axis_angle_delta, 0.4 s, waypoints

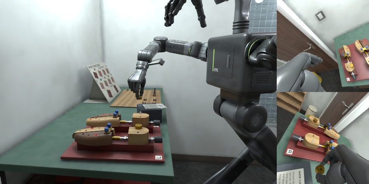R 442 -118 138, -1 0 -100, 58 82 0, 11, tips 15 29 124, 15 64 125, 6 45 63, -10 42 56, -22 41 51. L 358 224 445, 0 0 -100, -100 -10 0, 96, tips 15 12 123, 21 -106 124, 4 -106 125, -13 -107 122, -28 -104 102. Base. Camera 589 769 361, -15 -96 -22, -99 16 0

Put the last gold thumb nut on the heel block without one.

right position: 1.2 9.8 -0.4; rotation: 0.01 0.00 1.00 17.8; gripper: 0.0; thumb: 0.1 1.0 -0.3; index: 0.2 -1.0 -0.3; middle: 0.0 0.0 0.0; ring: 0.0 0.0 0.0; little: 0.0 0.0 0.0
left position: 0.0 0.1 0.0
